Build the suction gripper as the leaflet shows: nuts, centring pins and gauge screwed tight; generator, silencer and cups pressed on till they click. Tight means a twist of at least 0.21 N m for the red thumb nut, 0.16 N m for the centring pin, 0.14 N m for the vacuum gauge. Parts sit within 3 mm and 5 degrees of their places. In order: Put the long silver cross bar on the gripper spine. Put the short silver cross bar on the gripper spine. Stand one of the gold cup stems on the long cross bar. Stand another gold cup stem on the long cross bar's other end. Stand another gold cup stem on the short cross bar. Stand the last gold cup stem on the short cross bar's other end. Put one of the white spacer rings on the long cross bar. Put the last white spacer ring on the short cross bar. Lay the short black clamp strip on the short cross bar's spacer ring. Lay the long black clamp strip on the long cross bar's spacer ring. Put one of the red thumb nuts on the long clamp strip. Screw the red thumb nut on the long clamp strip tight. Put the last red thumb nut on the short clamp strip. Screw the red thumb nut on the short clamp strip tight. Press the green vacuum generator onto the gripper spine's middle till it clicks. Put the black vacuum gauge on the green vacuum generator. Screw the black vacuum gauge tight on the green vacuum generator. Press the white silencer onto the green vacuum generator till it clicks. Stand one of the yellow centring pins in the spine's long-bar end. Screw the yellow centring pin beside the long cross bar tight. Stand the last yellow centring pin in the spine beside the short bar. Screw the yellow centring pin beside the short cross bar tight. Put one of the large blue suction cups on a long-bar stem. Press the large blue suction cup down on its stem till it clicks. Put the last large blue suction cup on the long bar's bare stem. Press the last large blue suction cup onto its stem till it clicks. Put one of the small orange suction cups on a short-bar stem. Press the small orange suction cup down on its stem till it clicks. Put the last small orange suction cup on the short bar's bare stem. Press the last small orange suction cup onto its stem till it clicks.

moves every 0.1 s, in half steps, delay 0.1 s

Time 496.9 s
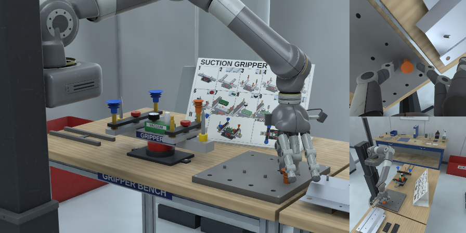C513 R572616615501600493513493401045t500464676i530624657m500533678r470624657e499492658

hold
R500500500
Rt500504500m500497500
Rt500505500m500496500
Rt500505500
Rt500505500m500496500
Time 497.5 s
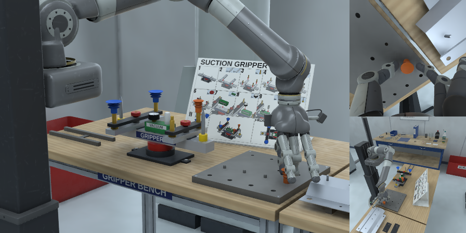C513 R572616615501600493513493401040t500468676i530624657m500530678r470624657e499492659

Rt500505500m500496500
Rt500505500m500496500
Rt500505500m500496500
Rt500505500m500496500
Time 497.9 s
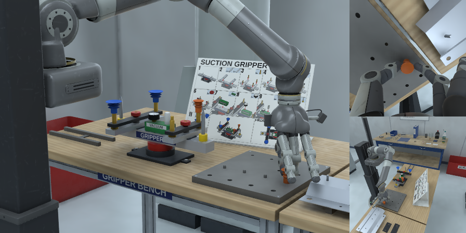C513 R572616615501600493513493401029t500473676i530624657m500525678r470624657e499492659

Rt500505500m500496500
Rt500505500m500496500
Rt500505498i500499501m500492497r500499501
Rt500516493i500496504m500474489r500495505
Rt500527487i500493506m500459478r500493506
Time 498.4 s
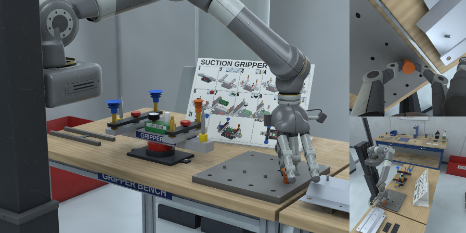C513 R572616615501600493513493401023t500477676i530624657m500523678r470624657e499492659

Rt500529485i500491507m500457476r500493506
R500500500t500529486i500491507m500457476r500492506
Ri500494505m500459477r500492506
Ri500497502m500460478r500492506
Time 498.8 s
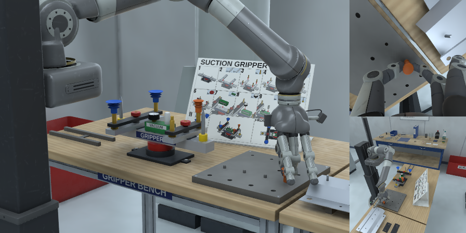C513 R572616615501600493513493401015t500480674i530611668m500518676r470616664e499492659

Rr500492505
Rt500526488i500498501m500462480r500492505
R500496500t500521491i500494504m500469485r500492505
R497478501t500516495i500492505m500476490r500492505
